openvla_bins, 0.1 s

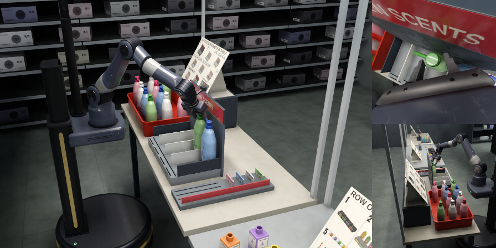R 69 -33 1870, 33 55 77, 83 23 -51, 50. Base. Camera 1799, -1 -90 -43

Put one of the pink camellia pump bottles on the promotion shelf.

127 126 126 128 128 128 116 128 128 128
